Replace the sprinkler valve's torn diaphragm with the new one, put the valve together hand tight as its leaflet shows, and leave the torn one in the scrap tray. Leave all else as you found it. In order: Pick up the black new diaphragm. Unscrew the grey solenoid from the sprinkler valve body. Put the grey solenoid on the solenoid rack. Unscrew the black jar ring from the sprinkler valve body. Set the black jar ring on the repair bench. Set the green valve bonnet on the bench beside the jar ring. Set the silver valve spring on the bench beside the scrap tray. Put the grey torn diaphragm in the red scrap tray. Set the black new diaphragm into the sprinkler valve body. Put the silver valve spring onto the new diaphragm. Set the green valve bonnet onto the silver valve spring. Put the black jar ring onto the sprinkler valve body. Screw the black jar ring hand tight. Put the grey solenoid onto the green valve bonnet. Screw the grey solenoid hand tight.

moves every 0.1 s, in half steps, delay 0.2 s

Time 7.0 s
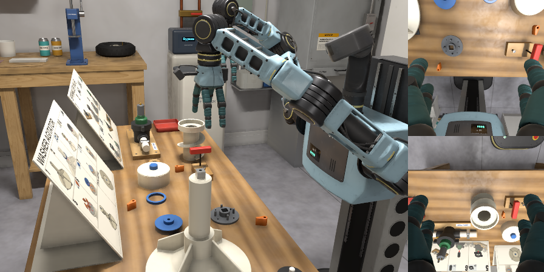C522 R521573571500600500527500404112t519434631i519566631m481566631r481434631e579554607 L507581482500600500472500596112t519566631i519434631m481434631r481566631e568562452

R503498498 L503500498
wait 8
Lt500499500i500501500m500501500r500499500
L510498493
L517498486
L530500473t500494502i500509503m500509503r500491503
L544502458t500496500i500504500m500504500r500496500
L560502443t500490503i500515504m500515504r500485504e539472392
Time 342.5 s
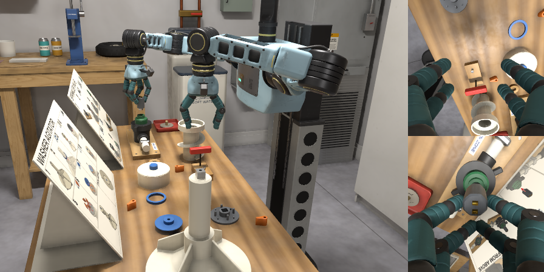C522 R441601587500600500436500423022t519480631i519519630m481505630r481495630e472559657 L504590492500600500400500497059t519538631i519462631m481462631r481538631e572547461

R501510502
R502510503
R502510503
R502508503
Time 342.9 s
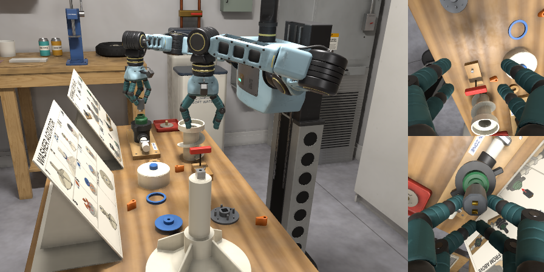C522 R441603587500600500436500423022t519480631i519518630m481505630r481495630e472559657 L504590492500600500400500497059t519538631i519462631m481462631r481538631e572547461

R501508502
R501508502
hold
R504504502
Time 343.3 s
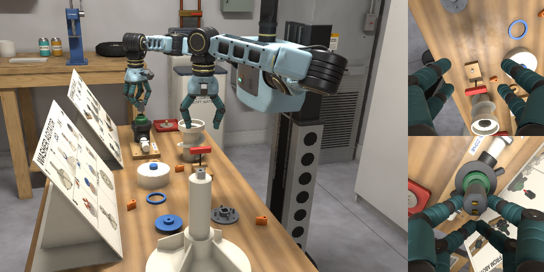C522 R441604587500600500436500423022t519480631i519518630m481505630r481495630e472560657 L504590492500600500400500497059t519538631i519462631m481462631r481538631e572547461

R504504502
R503506501
R501506502
hold
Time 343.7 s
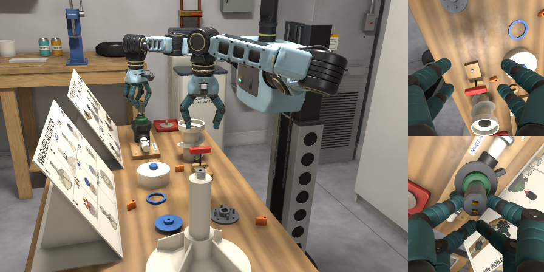C522 R442605587499600500436500423022t519480631i519518630m481505630r481495630e473560658 L504590492500600500400500497059t519538631i519462631m481462631r481538631e572547461

R501504502
hold
R501504502
R502504503
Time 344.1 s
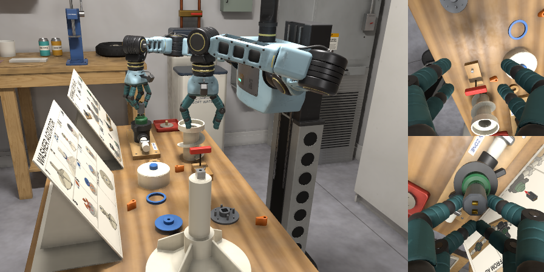C522 R441606587499600500436500423022t519480631i519518630m481505630r481495630e472561657 L504590492500600500400500497059t519538631i519462631m481462631r481538631e572547461

R502504503
R502502503
R504498502t500516494i500473487m500479487r500521487
hold
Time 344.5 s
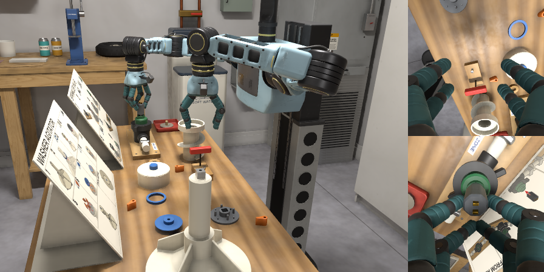C522 R441607587500600500436500423022t519481631i519519630m481505630r481495630e472561658 L504590492500600500400500497059t519538631i519462631m481462631r481538631e572547461

Rm500479488
Rt500515495
hold
hold
Rt500518493i500469484m500476484r500524484
R501500502t500521491i500466481m500473481r500528481
Rt500523490i500463478m500470478r500531478
R503502501t500525489i500460475m500467475r500533475
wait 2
R505502504500514500500
R506502506500530500500
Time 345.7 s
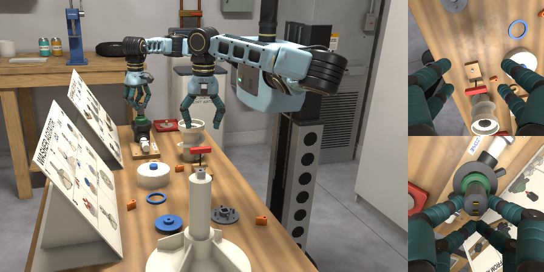C522 R441607587500600500436500423021t518481630i519518630m481505629r481495630e472561657 L504590492500600500400500497059t519538631i519462631m481462631r481538631e572547461

R507502507500542500500
R509502506500546500500
R509502506500548500500
R509502506500548500500
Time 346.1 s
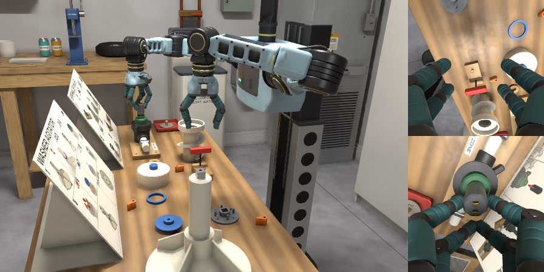C522 R442607588500600500422500437021t518481630i519518630m481505629r481495630e473561658 L504590492500600500400500497059t519538631i519462631m481462631r481538631e572547461

R511502505500548500500
R511502505500548500500
R511502505500548500500
R511502505500548500500
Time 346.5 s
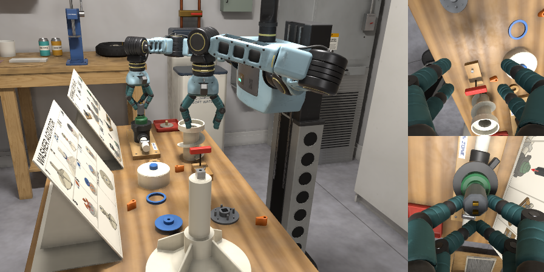C522 R443607589500600500409500458021t518481630i519518630m481505629r481495630e473561659 L504590492500600500400500497059t519538631i519462631m481462631r481538631e572547461

R512502504500548500500
R512502504500548500500
R511502502500548500500
R511502502500548500500
